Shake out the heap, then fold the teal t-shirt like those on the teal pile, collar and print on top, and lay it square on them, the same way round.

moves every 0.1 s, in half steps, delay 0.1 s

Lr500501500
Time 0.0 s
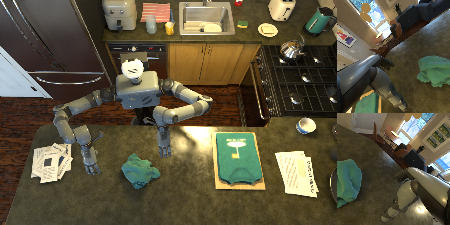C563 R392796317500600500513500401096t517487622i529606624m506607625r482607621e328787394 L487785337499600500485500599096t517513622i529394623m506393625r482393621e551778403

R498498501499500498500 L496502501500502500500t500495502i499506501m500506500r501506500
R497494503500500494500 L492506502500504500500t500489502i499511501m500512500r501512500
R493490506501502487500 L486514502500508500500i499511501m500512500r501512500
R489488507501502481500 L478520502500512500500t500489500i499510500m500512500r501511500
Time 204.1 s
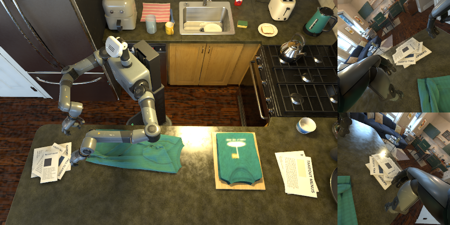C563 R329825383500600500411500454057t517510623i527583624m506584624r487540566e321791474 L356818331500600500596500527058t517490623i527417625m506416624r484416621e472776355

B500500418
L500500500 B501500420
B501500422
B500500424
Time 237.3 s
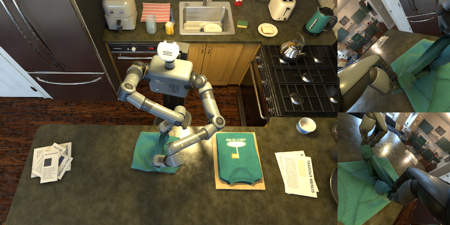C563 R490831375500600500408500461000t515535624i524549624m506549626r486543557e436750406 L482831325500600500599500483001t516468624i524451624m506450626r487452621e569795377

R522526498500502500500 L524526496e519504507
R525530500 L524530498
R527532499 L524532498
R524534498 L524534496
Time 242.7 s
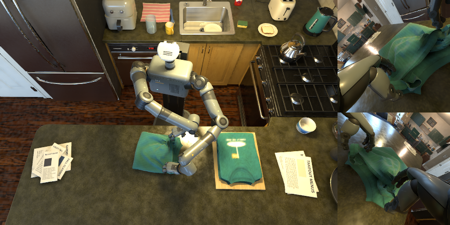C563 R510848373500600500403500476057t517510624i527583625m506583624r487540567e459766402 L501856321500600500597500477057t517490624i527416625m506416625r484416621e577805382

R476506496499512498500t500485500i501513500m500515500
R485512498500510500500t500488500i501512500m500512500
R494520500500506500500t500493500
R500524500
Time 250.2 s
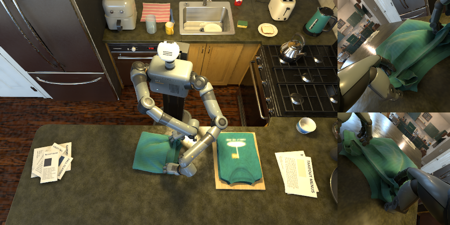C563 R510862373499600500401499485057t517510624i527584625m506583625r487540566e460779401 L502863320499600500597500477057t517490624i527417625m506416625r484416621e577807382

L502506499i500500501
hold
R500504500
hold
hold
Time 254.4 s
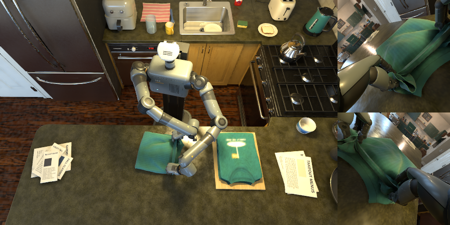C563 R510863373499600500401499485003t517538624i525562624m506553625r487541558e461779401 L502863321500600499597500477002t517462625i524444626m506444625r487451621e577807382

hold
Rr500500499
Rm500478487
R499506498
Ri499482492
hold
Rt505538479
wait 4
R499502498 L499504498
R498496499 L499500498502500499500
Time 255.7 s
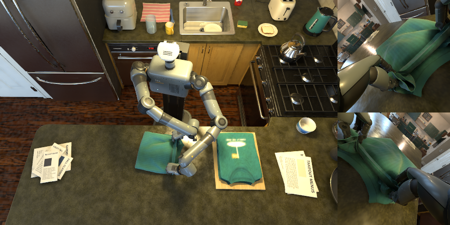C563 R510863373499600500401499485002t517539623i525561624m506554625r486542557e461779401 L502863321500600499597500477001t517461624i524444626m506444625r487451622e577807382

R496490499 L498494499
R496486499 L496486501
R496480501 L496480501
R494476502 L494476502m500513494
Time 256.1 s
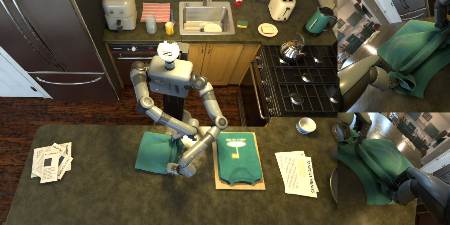C563 R509860373500600500401500485002t517539623i525561624m506554625r486542557e459777401 L501861321500600500597500477001t517461624i524444626m506444625r487451622e577806382

R494474502499500498500 L494474502
R494474502 L494474502
R494478500 L494476502
R496482501 L494480502501500498500
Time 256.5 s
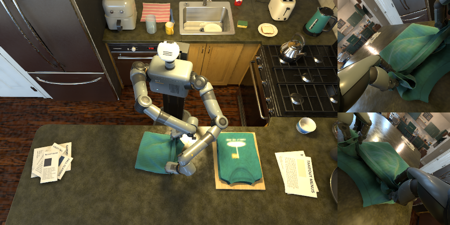C563 R508855373501600500401501485002t517539623i525560624m506554625r486542557e457774401 L500855321500600500597500477001t517461624i524444626m506444625r487451622e577804381

R498486501 L496484501
R498490501 L498490501
hold
R500498500 L500498500
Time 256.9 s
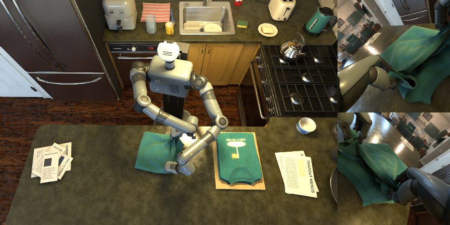C563 R508852373500600500401500485002t517539623i525560624m506554625r486542557e456772401 L500852321501600501597500477001t517461624i524444626m506444625r487451622e576803381

hold
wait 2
L497508503500502506500
L495516505501504512500
L498520507504506514500
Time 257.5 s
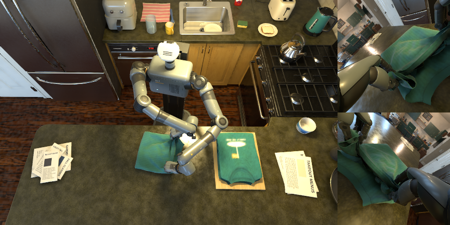C563 R508852373500600500401500485002t517539623i525560624m506554625r486542557e456772401 L499853321499600501597501476001t517461624i524444626m506444625r487451622e576804381

L498518507504506514500
L498520507504506514500
L496518507502504514500
L497512505502502508500
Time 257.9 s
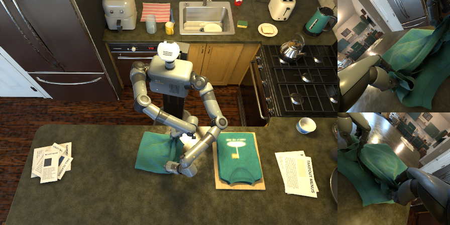C563 R508852373500600500401500485002t517539623i525561624m506554625r486542557e456772401 L498857323488599503595512472001t517461624i524444626m506444625r487451622e576808382

hold
hold
hold
hold
L510500499
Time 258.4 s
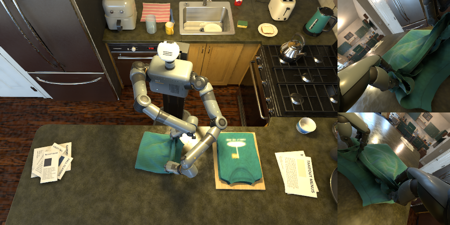C563 R508852373500600500401500485002t517539623i525561624m506554625r486542557e456772401 L498858323485599505594516471001t517461624i524444626m506444625r487451622e576809383

L518500497t504471485i499516492m500505496r499493501
L522500496500502500500t501501498i501492500m500488500r498482501
L522502496t500527500i502474500m500480500r497468500
L522502496t500533500i502477499m500476500
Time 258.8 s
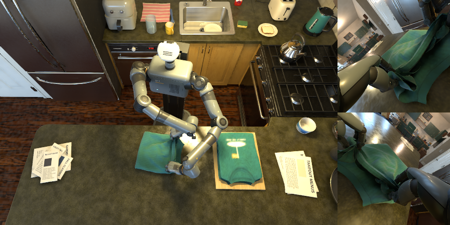C563 R508852373500600500401500485002t517539623i525561624m506554625r486542557e456772401 L502858322485599504594516470006t517460623i525440625m506437625r486439622e578809383

L520500497t500527500i502481499m500483500r499485499
L514500496t500511499i501493499r499494499e506492500
Lt500502500m500498500
hold
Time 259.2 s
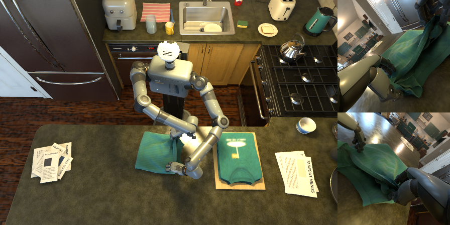C563 R508852373500600500401500485002t517539623i525561624m506554625r486542557e456772401 L505859322485599505594516470058t517491623i527417625m506416625r484417621e579808384

hold
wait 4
L501508502
L501516502
hold
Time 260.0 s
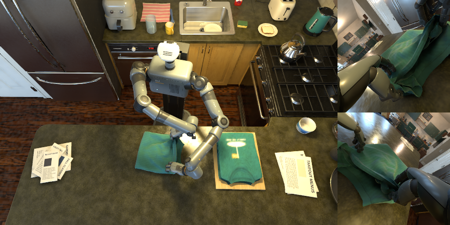C563 R508852373500600500401500485002t517539623i525561624m506554625r486542557e456772401 L505859322485599505594516470058t517490624i527417625m506416625r484417621e579808384

L500504500
hold
hold
hold
L500504500
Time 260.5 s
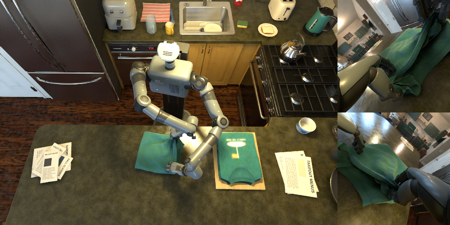C563 R508852373500600500401500485002t517539623i525561624m506554625r486542557e456772401 L505861322485599505594516470058t517490624i527417625m506416625r484417621e579809384

L500508500
L500510500
L500510500
L500512500
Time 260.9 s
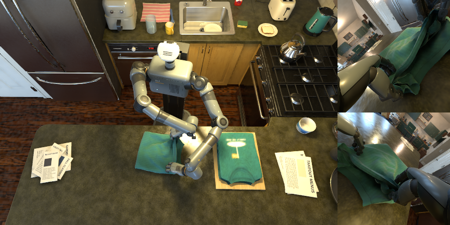C563 R508852373500600500401500485002t517539623i525561624m506554625r486542557e456772401 L505863322485599505594516470058t517490624i527417625m506416625r484417621e578809384

L500512500
L500500500
hold
hold
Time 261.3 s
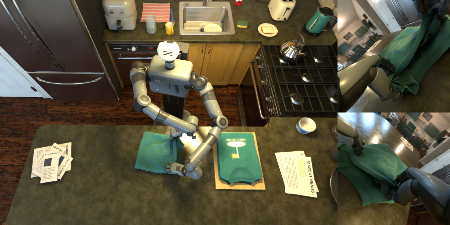C563 R508852373500600500401500485002t517539623i525561624m506554625r486542557e456772401 L505863322485599505594515470058t517490624i527416625m506416625r484417621e578810384

hold
hold
hold
hold
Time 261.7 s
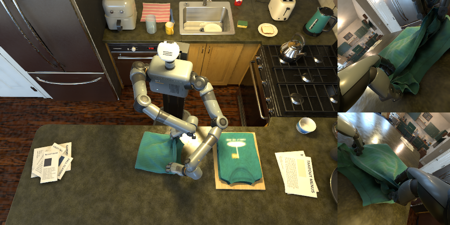C563 R508852373500600500401500485002t517539623i525561624m506554625r486542557e456772401 L505864322485599505594516470058t517490624i527416625m506416625r484417621e578810384

hold
hold
L501502502
L501504502i500501500
L500506500
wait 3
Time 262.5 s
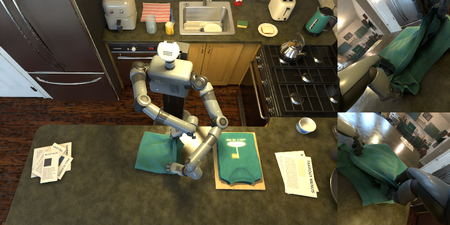C563 R508852373500600500401500485002t517539623i525561624m506554625r486542557e456772401 L505864322485599504594515470058t517490624i527417625m506416625r484417621e578810384

hold
L500508500t500495500i499506500m500506500r500505500
Lt500489500i499511500m500511500r501511500
Lt500488500i499512500m500512500r501512500
Lt500489500i500505500m500505500r500505500
Lt500497500i499506500m500506500r500504500
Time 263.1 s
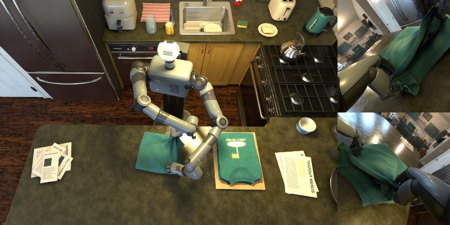C563 R508852374500600500401500485002t517539623i525560624m506554625r486542557e456772401 L505864322485599504594515470042t517483624i526425625m506425625r485426621e578810384

Lt500497500
L502508499t500498499i500503499m500502499r500505500
L502510499t500492499i500505499m500503499r500505500
Lt501490498i499507499m500504499r500505500
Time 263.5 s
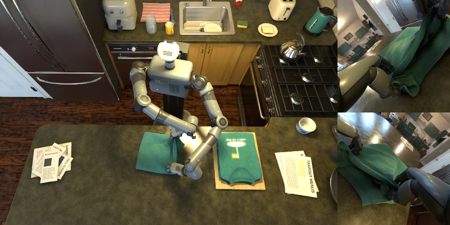C563 R508852374500600500401500485002t517539623i525560624m506554625r486542557e456772401 L505864322485599505594516470034t517478624i526428625m506428625r485430621e578810384

hold
Lt500494499
Li500505499m500503500r500502500
Lt500499500i500504499
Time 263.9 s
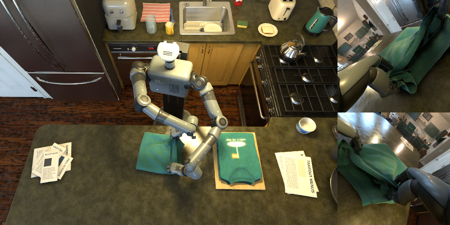C563 R508852374500600500401500485002t517539623i525560624m506554625r486542557e456772401 L505864322484599505594516470023t517470622i526431625m506431624r486435621e578810384

Lt500501500r500502500
Lt500502501i500503500
Lt500503501i500502500
hold
Lr500501500
hold
L502510499
hold
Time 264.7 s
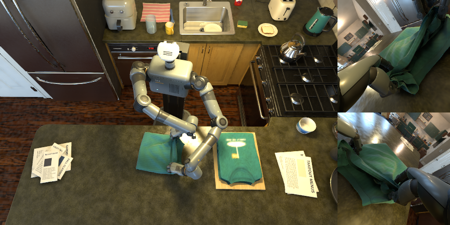C563 R508852374500600500401500485002t517539623i525560624m506554625r486542557e456772401 L505864322484599505594516470025t518473623i525432625m506431624r486438621e578810384

hold
hold
Lt500496499i500504499m500503500
Lt500492498i499506499m500504499
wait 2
Li500505499r500501500
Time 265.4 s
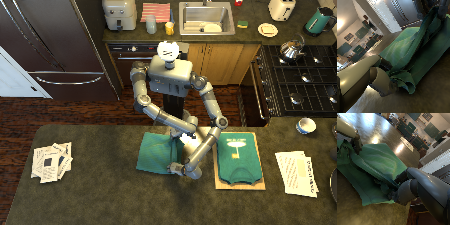C563 R508852374500600500401500485002t517539623i525560624m506554625r486542557e456772401 L505864322484599505594516470018t517468622i525433624m506433624r486439621e578810384

Lm500503500
hold
L504512499i500505499
Lt500496499i500506499
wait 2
Lm500503499r500501500
Lt501490497i499509497m500505498
Lt502477491i499516495m500509497
Lt504468485i498522492m500511496
Lm500511496r500501500
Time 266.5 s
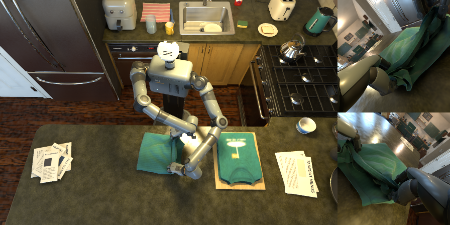C563 R508852374500600500401500485002t517539623i525560624m506554625r486542557e456772401 L505864322484599505594516470005t518460620i525440623m506437623r486440621e578811384

Li498519493r500502500
Lt504474486m500511496r500503499
Lt504473486i498520492r500503499
Lt504472485i498521491m500512496r500503500
Lm500512496r500503500
Li498522491
Lt504471484m500513495r500503499
hold
L501508498
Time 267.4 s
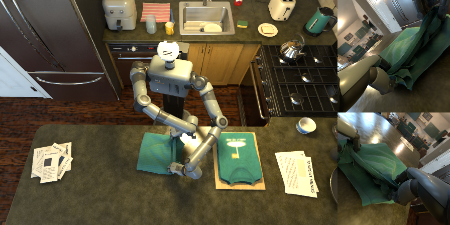C563 R508852374500600500401500485002t517539623i525560624m506554625r486542557e456772401 L505864322484599505594516470003t518459621i525440624m506439624r487444621e578810384

R499500498 L501502498i498522491
R499496498 L499494498499498496500t504470484m500513495r500502500
R499494498 L496484499i498523490
R498492501 L494474500499498496500r500502500
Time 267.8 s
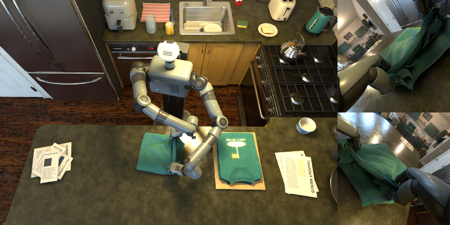C563 R508851373500600500401500485002t517539623i525560624m506554625r486542557e455772401 L504862322486599504595515471002t518459621i525441624m506441624r487445621e578810384

R499490502e503482503 L492466500499498496500t504469483i498524490m500513495r500503500
R496488501501500502500e505478505 L490464503499498496500m500513494
R496486501e501482504 L488466503499498496500t505468482i498524489m500513494
R496484501501500502500e501482504 L488466501499498496500t505467482i498524489m500513494r500503499
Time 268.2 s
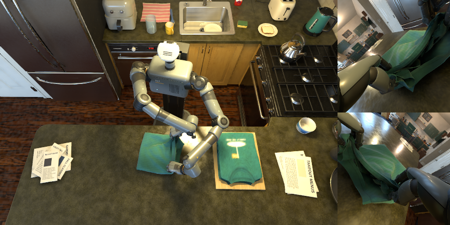C563 R507849374500600500401500485002t517539623i525560624m506554625r486542557e456768401 L503855322488599503595512472001t518459621i525442625m506442625r487446622e579807383

R494484502499500502500 L486466502499498496500
R492482500499500502500 L486468504499498496500
R490478503501500504500e497480505 L486466504i498525488m500514493
R488476503501500504500e502470508 L484466502499498498500t505467481
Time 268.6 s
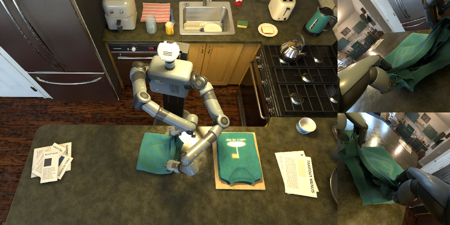C563 R506845374498600500401498485002t517539623i525560624m506554625r486542557e455765402 L500848323491600502596509473001t518459622i525441625m506442625r487447622e579804382

R488476503499500502500e500468508 L484468502499498498500
R490476501499500502500 L485470504499498498500
R490478501 L485474504499498498500
R490484501501500502500 L488480503499498498500
